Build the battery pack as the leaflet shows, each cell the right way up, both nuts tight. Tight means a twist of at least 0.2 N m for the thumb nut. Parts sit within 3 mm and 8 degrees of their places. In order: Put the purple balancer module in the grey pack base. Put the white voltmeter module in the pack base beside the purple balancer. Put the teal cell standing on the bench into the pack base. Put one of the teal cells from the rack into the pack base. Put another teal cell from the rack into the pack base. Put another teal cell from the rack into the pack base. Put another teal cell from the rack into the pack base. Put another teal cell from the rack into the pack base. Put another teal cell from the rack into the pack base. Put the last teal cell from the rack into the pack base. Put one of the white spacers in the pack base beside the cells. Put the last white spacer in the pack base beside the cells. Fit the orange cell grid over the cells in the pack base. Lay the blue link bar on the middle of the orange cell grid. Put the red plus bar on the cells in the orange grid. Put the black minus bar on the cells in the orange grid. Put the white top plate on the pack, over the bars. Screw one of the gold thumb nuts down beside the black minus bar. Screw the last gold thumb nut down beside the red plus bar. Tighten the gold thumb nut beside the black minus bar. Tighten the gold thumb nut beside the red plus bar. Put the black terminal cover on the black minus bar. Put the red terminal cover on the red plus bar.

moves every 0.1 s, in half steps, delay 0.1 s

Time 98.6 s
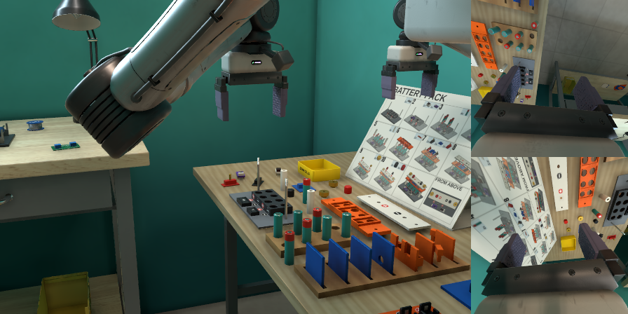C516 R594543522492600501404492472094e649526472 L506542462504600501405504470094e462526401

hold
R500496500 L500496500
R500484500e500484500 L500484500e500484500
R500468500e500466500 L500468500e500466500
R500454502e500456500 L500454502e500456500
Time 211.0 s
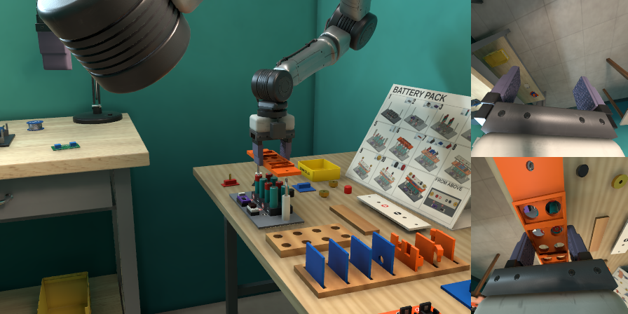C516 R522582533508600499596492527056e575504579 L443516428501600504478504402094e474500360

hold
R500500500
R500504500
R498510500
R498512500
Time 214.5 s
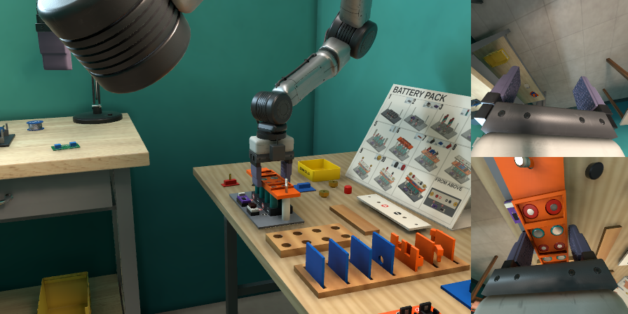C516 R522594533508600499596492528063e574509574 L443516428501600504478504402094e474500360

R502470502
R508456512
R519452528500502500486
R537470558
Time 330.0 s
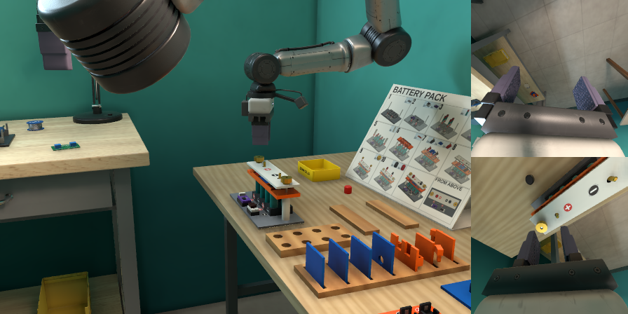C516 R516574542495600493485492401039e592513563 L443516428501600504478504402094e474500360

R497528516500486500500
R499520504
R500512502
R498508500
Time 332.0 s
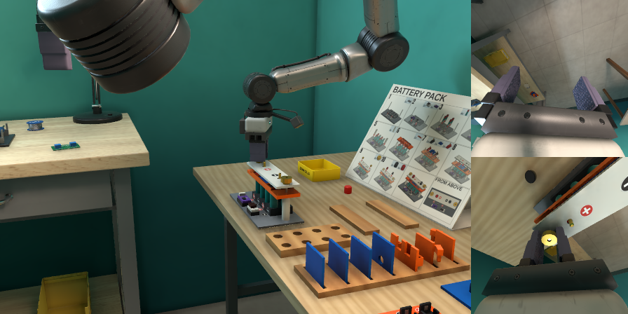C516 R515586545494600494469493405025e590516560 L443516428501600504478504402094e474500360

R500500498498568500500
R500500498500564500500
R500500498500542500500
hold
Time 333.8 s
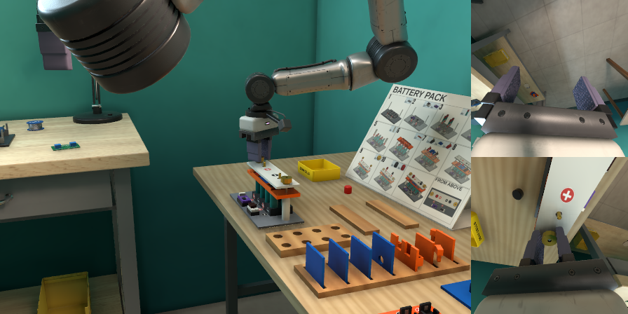C516 R512586544492600497429492430025e592522549 L443516428501600504478504402094e474500360

R498500500500526500500
R498500500500538500500
R498500500500544500500
R500500498500484500500
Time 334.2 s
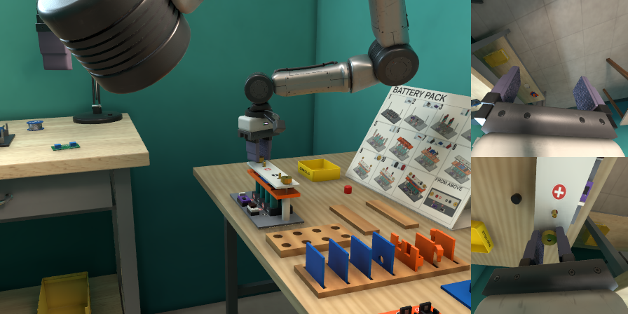C516 R511586545492600499417493445025e592523545 L443516428501600504478504402094e474500360

hold
hold
hold
hold
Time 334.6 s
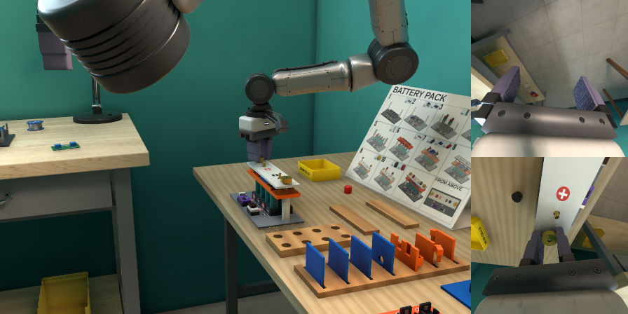C516 R512586544492600498423493437025e592523547 L443516428501600504478504402094e474500360

R498500500500500500514
R498500500500500500510
hold
hold
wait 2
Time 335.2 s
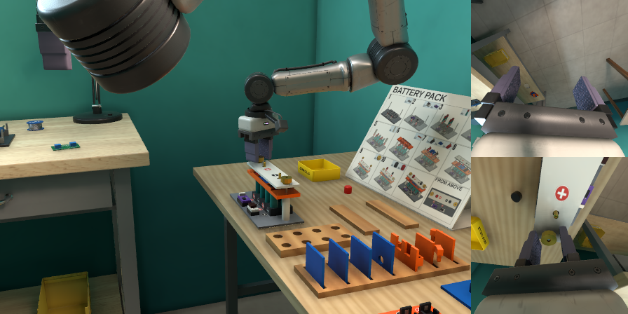C516 R512586544492600498423493437035e592523547 L443516428501600504478504402094e474500360

hold
hold
R502490500
R502476500
R504454501500498500500
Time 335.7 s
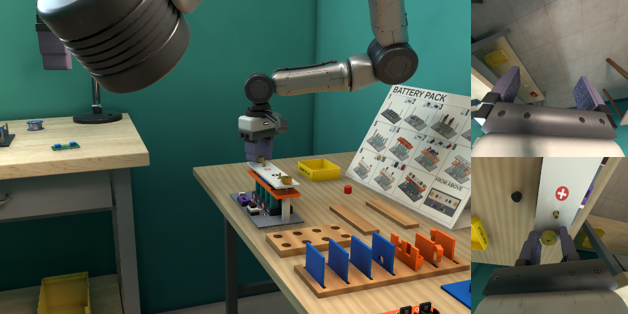C516 R512585544492600498423493437035e592522547 L443516428501600504478504402094e474500360

R510442502500492500500
R526452501500480500500
R541474500500468500500
R555504499500456500500
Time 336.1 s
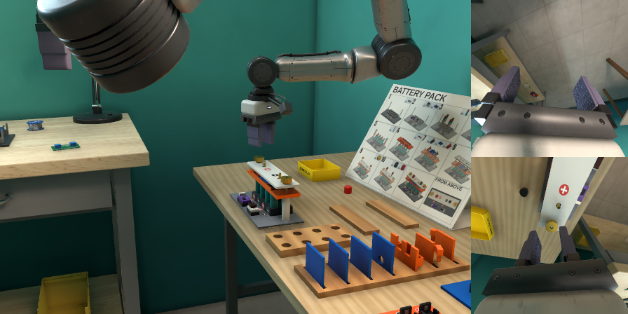C516 R515575544492600498428492431035e596519551 L443516428501600504478504402094e474500360

R564528498500448500500
R566550497500446500500
R562566498500452500500
R545580499498464498500
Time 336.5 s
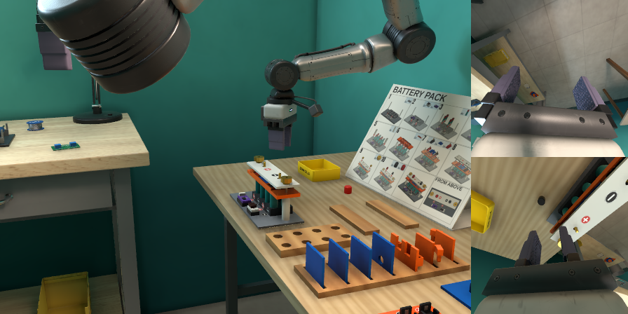C516 R529579544493600495456493410035e605510558 L443516428501600504478504402094e474500360

R531586500498476498500
R514574501500488500500
R506556501
R502536500
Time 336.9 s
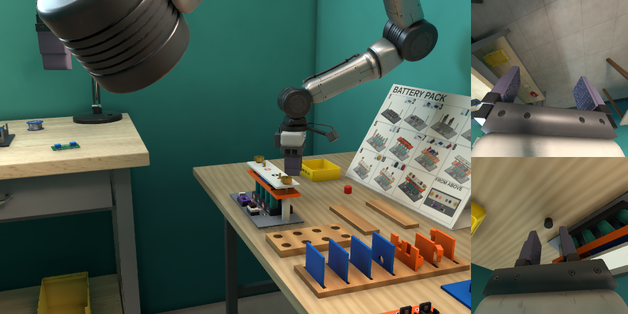C516 R537596545495600493475492404035e605510558 L443516428501600504478504402094e474500360

R500522500
R500512500500500500500
R500508502
hold
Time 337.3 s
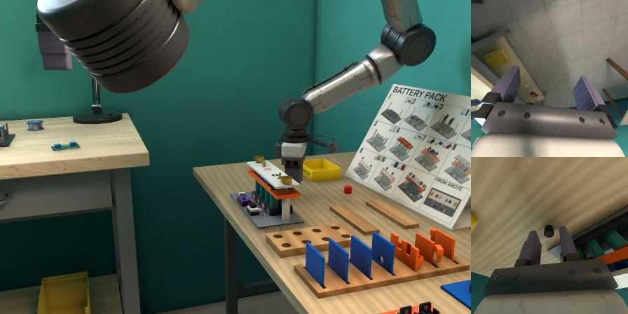C516 R538602545495600494475493403035e604513556 L443516428501600504478504402094e474500360

hold
hold
R500512502
R499524504
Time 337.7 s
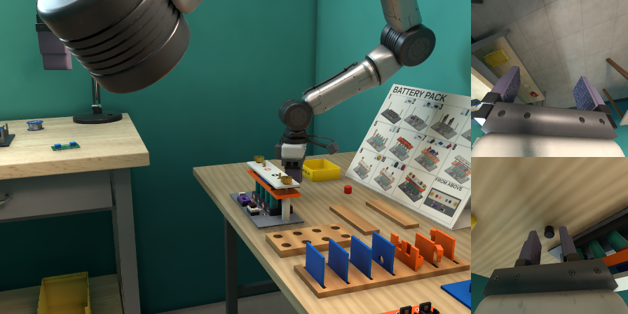C516 R538603545495600494475492403035e604513556 L443516428501600504478504402094e474500360

R499530504
R500528502500498500475
R502520500
R502512500
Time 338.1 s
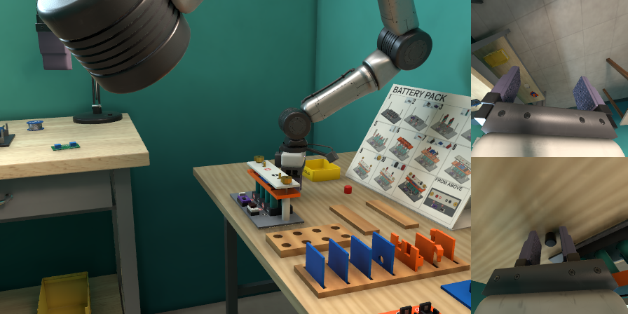C516 R538609546495600493476492403034e601515554 L443516428501600504478504402094e474500360

hold
hold
hold
R500488500
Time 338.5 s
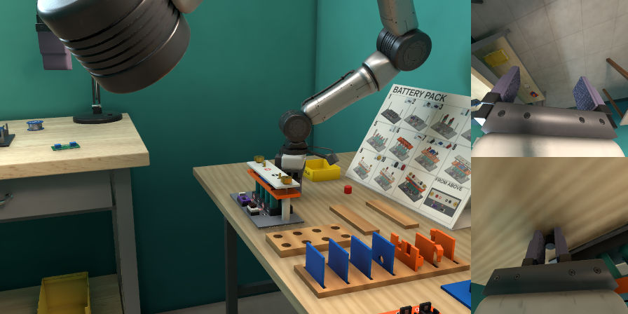C516 R538610546495600493476492403019e601515554 L443516428501600504478504402094e474500360

R500474500
R498450498
R495428493500496500500
R492410478500490500500
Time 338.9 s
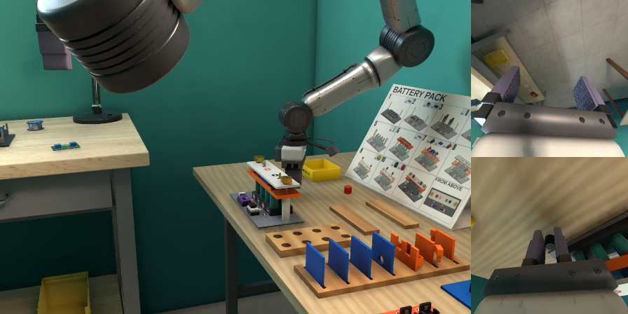C516 R538602545495600494476493403019e603513555 L443516428501600504478504402094e474500360

R488402459500482500500
R482412435500474500500
R477426420500466500500
R470440413500462500500
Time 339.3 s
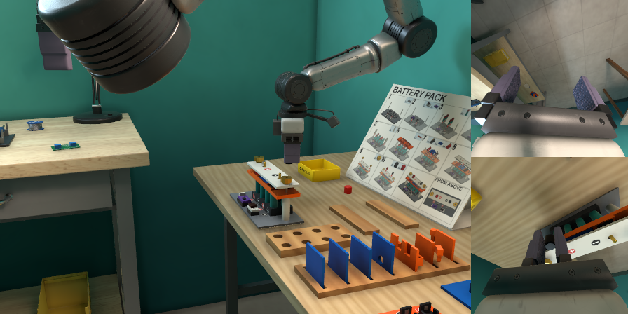C516 R535583536496600493491493401019e606508560 L443516428501600504478504402094e474500360

R469452410498460500500
R472470415498462500500
R478488426500468500500
R485512450500478500500
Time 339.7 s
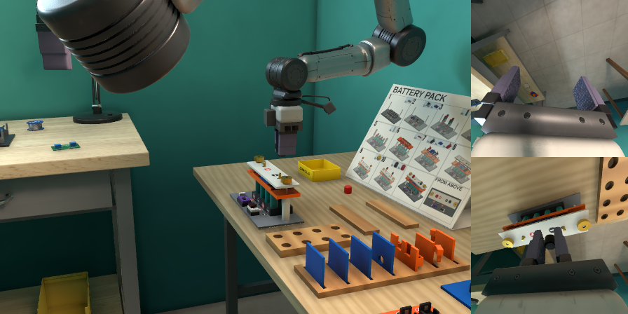C516 R531574519498600492519493402019e599513559 L443516428501600504478504402094e474500360

R491528472500488500500
R496530489
R499522496
R500514500
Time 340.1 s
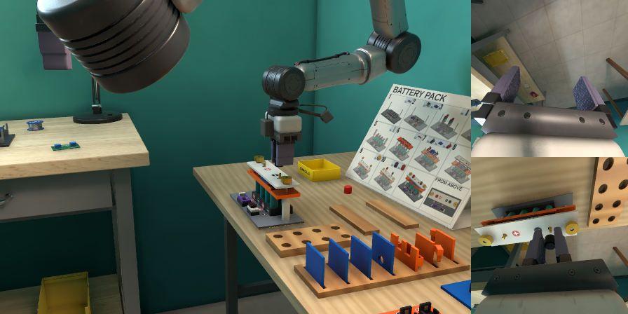C516 R529579514499600492527493404019e595518555 L443516428501600504478504402094e474500360

R500508500
hold
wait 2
R502502500
R502506500500498500500
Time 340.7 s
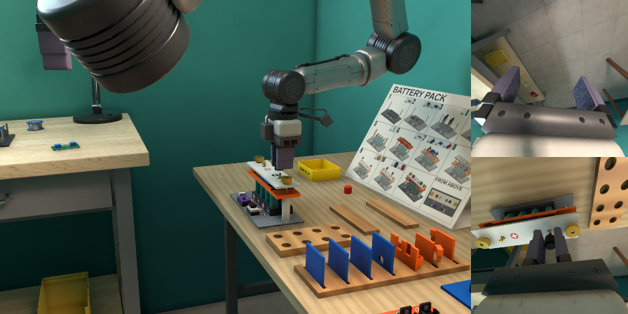C516 R529581513499600492527493404019e595518554 L443516428501600504478504402094e474500360

R502510502
R502512502
R500512500
R500512500
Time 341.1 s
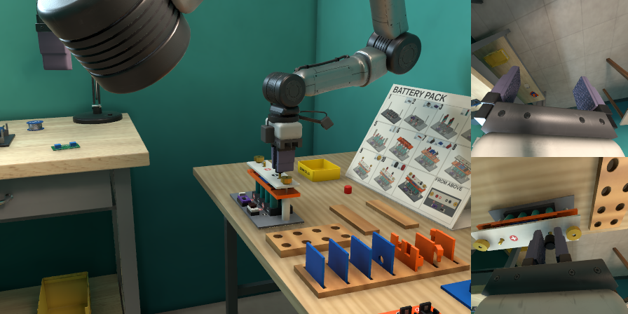C516 R529583514499600492527493404019e595518554 L443516428501600504478504402094e474500360

R500510500
R500512502
R498510502
R498510502
